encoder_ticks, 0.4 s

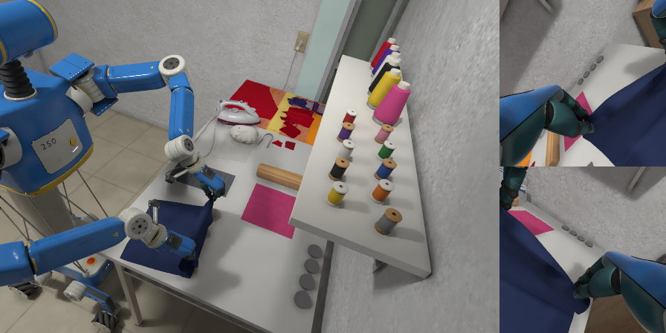R joints 71 62 -73 103 54 -51 73, 652 -132 102, 6 24 -97, 100 1 7, 0, tips 15 41 126, 21 53 126, 5 44 124. L joints 102 46 -97 96 63 -68 79, 655 70 157, 6 16 -98, -100 -1 -6, 0, tips 17 -37 126, 22 -52 126, 4 -49 125. Torso joints 542. Base. Camera 843 -543 917, -10 73 -68, 94 29 16
2861,2751,1215,3216,2667,1468,2880,0,15,41,126,21,53,126,5,44,124,3208,2566,944,3139,2764,1273,2946,0,17,-37,126,22,-52,126,4,-49,125,542,0,0,2048

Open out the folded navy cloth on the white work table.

2795,2849,1278,3326,2713,1586,2945,0,17,64,118,20,37,121,5,42,123,3332,2537,961,3163,2864,1108,2893,0,17,-59,118,20,-38,120,5,-44,123,540,0,0,2048
